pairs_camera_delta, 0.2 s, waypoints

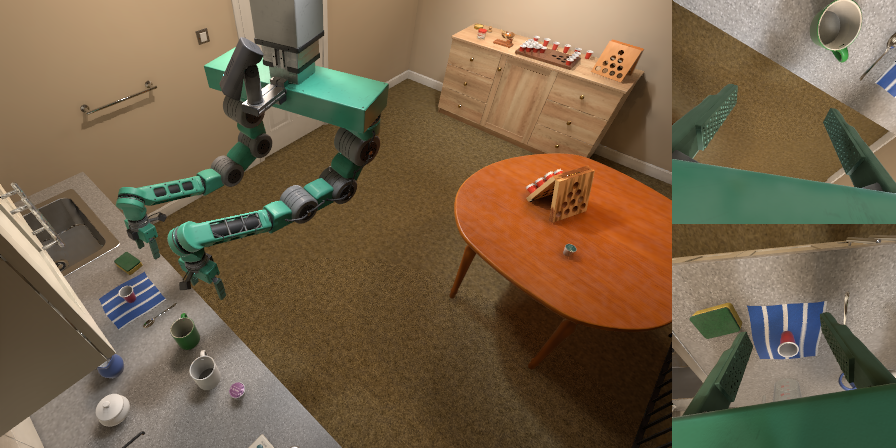R -705 102 1443, -8 76 65, 83 41 -37, 80. L -412 206 1235, 0 68 73, -88 -35 32, 104. Base. Camera 1301, 0 -68 -73

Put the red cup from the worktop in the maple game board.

R: position x=-34 y=+39 z=-13 rotation rx=-2.5 ry=-0.1 rz=+2.1 | L: position x=+0 y=+0 z=+0 rotation rx=+0.1 ry=+0.0 rz=+0.0 | base forward=+0 left=+0 turn_left=+0.0
